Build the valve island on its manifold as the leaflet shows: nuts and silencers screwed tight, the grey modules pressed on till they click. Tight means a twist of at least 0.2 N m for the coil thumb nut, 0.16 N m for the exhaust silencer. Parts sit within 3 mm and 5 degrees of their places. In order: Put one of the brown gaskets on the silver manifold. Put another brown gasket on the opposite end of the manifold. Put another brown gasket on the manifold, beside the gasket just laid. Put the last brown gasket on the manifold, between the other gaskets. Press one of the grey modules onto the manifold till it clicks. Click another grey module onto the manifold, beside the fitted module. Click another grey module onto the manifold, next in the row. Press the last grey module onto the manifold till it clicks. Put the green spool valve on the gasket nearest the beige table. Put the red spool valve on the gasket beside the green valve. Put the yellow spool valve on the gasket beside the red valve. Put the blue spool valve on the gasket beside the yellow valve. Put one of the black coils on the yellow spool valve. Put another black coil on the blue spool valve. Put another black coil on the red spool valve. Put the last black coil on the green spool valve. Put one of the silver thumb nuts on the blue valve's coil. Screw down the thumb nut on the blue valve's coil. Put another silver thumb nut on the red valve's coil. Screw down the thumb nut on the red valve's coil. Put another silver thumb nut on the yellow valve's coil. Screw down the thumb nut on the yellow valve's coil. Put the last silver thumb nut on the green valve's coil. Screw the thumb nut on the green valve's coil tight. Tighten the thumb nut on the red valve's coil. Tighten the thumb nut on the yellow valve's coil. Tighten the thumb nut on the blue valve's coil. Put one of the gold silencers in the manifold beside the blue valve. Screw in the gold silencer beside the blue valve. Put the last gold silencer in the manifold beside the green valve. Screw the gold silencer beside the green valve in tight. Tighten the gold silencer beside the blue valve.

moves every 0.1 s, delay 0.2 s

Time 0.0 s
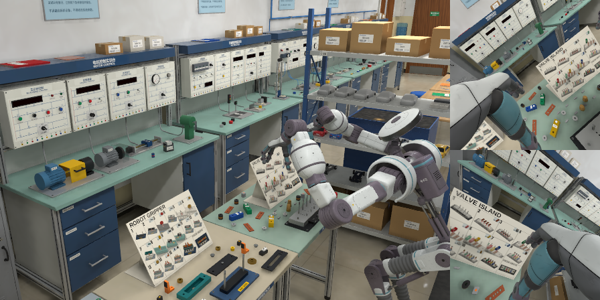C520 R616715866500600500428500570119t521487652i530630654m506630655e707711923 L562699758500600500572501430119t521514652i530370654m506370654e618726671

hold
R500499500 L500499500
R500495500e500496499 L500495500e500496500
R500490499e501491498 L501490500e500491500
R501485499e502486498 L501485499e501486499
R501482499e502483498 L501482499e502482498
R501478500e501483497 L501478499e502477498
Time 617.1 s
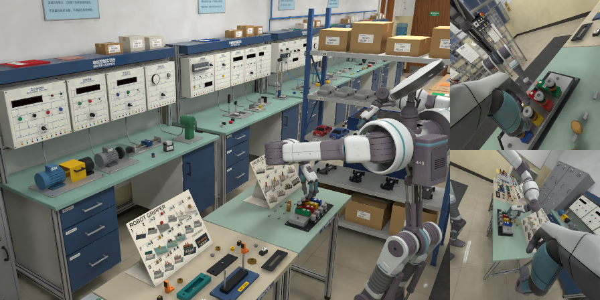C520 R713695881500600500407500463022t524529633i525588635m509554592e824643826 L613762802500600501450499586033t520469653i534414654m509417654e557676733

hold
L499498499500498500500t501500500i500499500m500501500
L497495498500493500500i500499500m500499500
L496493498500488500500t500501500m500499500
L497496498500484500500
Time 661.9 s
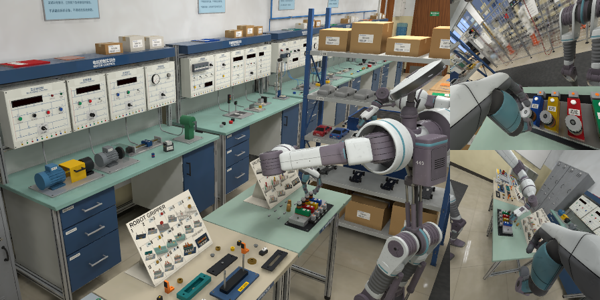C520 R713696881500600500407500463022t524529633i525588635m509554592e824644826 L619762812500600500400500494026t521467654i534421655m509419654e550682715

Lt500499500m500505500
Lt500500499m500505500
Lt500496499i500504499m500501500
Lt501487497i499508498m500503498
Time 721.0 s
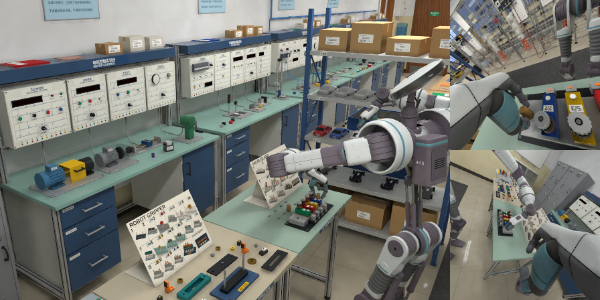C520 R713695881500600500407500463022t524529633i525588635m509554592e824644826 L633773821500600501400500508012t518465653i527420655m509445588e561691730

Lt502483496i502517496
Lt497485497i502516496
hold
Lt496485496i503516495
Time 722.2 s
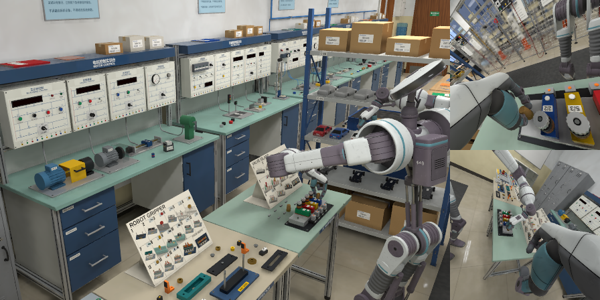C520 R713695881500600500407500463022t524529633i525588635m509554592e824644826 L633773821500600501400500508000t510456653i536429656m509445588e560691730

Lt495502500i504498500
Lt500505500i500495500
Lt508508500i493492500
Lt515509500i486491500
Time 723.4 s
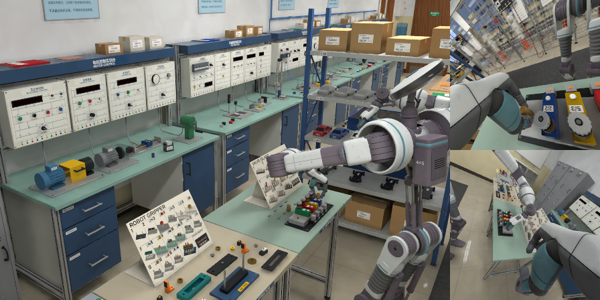C520 R713695881500600500407500463022t524529633i525588635m509554592e824644826 L633773821500600501400500508007t522462653i524424655m509445588e561691730

Lt497483496i504517495
Lt497482496i505517495
Lt498481497i504518495
Lt500481497i503518495
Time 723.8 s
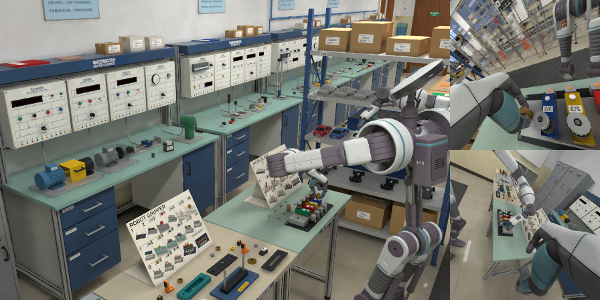C520 R713695881500600500407500463022t524529633i525588635m509554592e824644826 L633773821500600501400500508005t517461653i528425655m509445588e560691730

Lt502481497i501518495
Lt495496499i503504499
Lt496499500i503501500
Lt495502500i504498500
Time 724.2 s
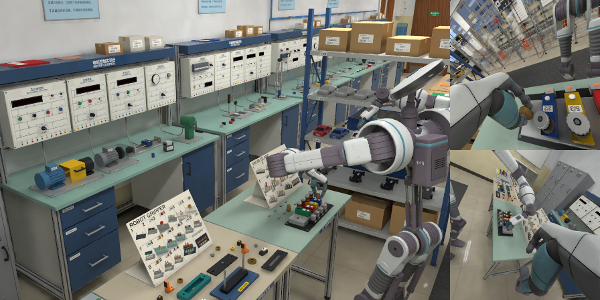C520 R713695881500600500407500463022t524529633i525588635m509554592e824644826 L633773821500600501400500508000t509455653i537430655m509445588e560691730

Lt498503500i501497500
Lt504507500i495493500
Lt512509500i488491500
Lt517508500i485492500
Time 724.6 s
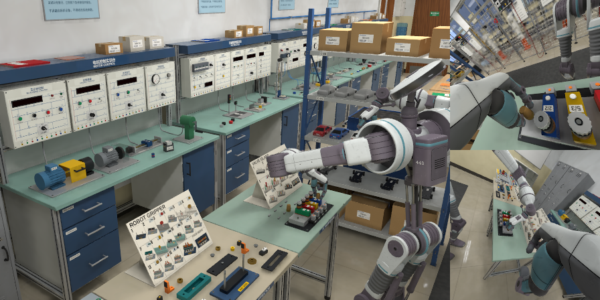C520 R713695881500600500407500463022t524529633i525588635m509554592e824644826 L633773821500600501400500509002t505458653i539427655m509445588e561691730

Lt514504499i489497499
Lt507495499i495506499
Lt503487497i500514497
Lt501483497i502517497
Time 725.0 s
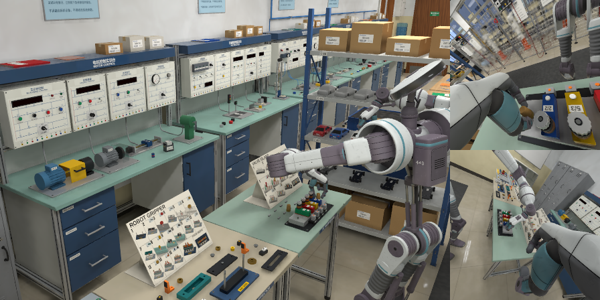C520 R713695881500600500407500463022t524529633i525588635m509554592e824644826 L633773821500600501400500508012t522465653i524420655m509445588e561691730

Lt498485497i503516496
Lt497485496
Lt497485496i504516495
Lt497484496i505516495
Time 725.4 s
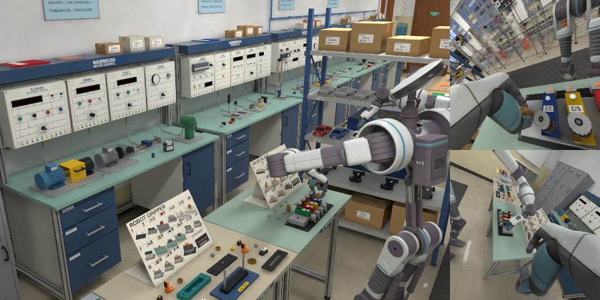C520 R713695881500600500407500463022t524529633i525588635m509554592e824644826 L633773821500600501400500508007t522462653i524424656m509445588e561691730

Lt497483496i505517494
Lt498482496i504518494
Lt499481497
Lt501481497i500518495
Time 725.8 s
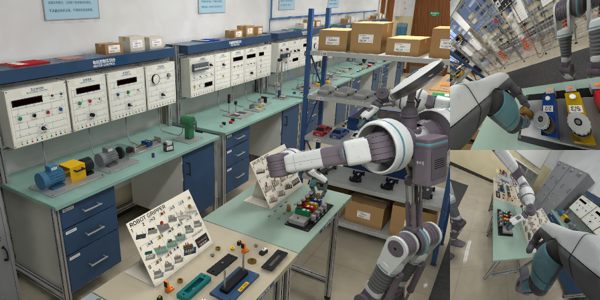C520 R713695881500600500407500463022t524529633i525588635m509554592e824644826 L633773821500600501400500508004t514460653i532426655m509445588e561691730

Lt503482497
Lt496498500i503503500
Lt495501500i505499500
Lt496503500
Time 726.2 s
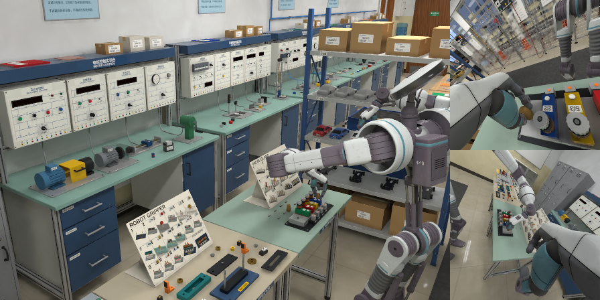C520 R713695881500600500407500463022t524529633i525588635m509554592e824644826 L633773821500600501400500508000t507455653i537430655m509445588e560691730

Lt502506500i499495500
Lt509509500i491492500
Lt516509500i485491500
Lt515506500i486494500
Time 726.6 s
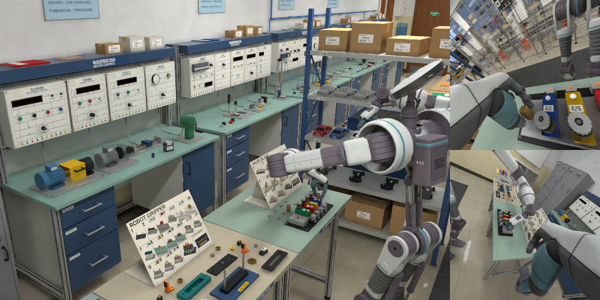C520 R713695881500600500407500463022t524529633i525588635m509554592e824644826 L633773821500600501400500509003t506459653i539427655m509445588e561691730

L500501500t509499499i492502499
L500501500t504490498i498511498
Lt502484496i502517496
Lt498485497i503516496
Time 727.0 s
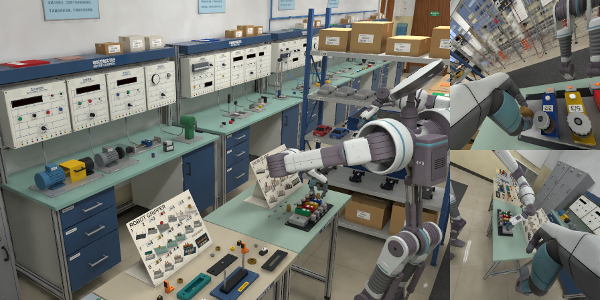C520 R713695881500600500407500463022t524529633i525588635m509554592e824644826 L633774821500600501400500508010t522464653i523422655m509445588e561691730

hold
Lt497485496i503516495
Lt497484496i504516495
Lt497483496i505517495
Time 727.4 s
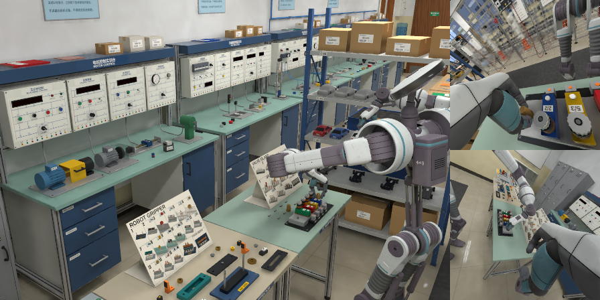C520 R713695881500600500407500463022t524529633i525588635m509554592e824644826 L633773821500600501400500508007t521462653i524424655m509445588e561691730

Lt497482496i505518494
Lt498481497i503518495
Lt500481497i501518495
Lt503482497i500518495
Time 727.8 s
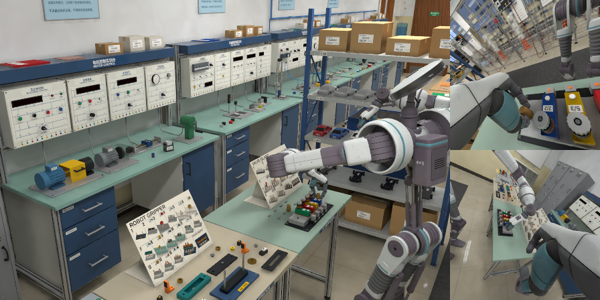C520 R713695881500600500407500463022t524529633i525588635m509554592e824644826 L633773821500600501400500508002t512458653i533427655m509445588e561691730

Lt496497500i503504499
Lt495500500i504501499
Lt495502500i504498500
Lt499504500i501496500
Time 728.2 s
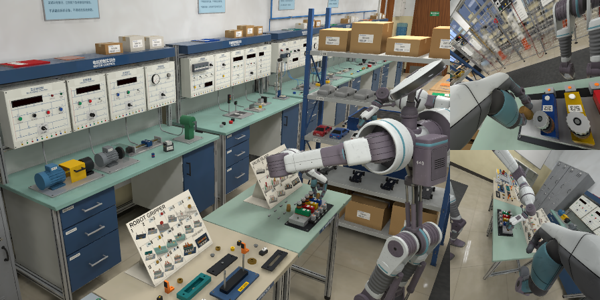C520 R713695881500600500407500463022t524529633i525588635m509554592e824644826 L633773821500600501400500508000t507455653i538430655m509445588e560691730

Lt506508500i494493500
Lt514509500i487491500
Lt517508500i485493500
Lt512502499i490499499
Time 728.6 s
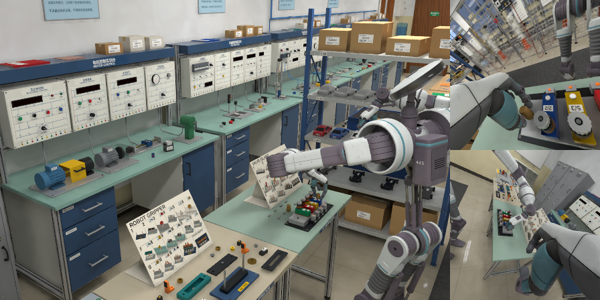C520 R713695881500600500407500463022t524529633i525588635m509554592e824644826 L633774821500600501400500509005t508461653i536425655m509445588e561691730

Lt506493498i496508498
Lt503485497i501515497
Lt501484497i502516497
Lt498485497i503516496
